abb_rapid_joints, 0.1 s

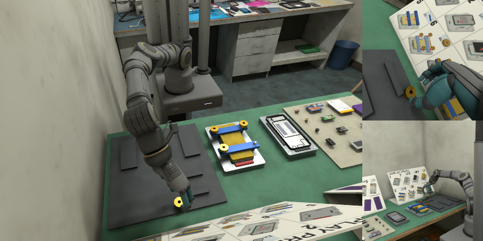R joints 45 66 64 50 -37 54 -32, 657 -129 852, 0 -1 -100, 91 42 0, 39, tips 12 14 104, 18 65 105, 3 65 105. Torso joints 421. Base. Camera 921 -167 1337, -74 14 -66, 22 97 -4
MoveAbsJ [45.0,66.0,64.3,50.4,-37.1,54.4,-32.2], vmax, fine, tool0;
g_MoveTo 39.0;
Set_thumb [12.2,13.5,104.2];
Set_index [17.7,65.1,105.0];
Set_middle [3.2,65.2,105.1];
Set_torso [421.1];
Set_base [0.0,0.0,0.0];

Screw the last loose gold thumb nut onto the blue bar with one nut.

MoveAbsJ [45.3,66.9,63.9,51.3,-37.1,53.4,-32.2], vmax, fine, tool0;
g_MoveTo 39.3;
Set_thumb [12.4,13.8,104.2];
Set_index [17.7,64.6,105.0];
Set_middle [3.2,64.7,105.0];
Set_base [0.0,0.1,0.0];
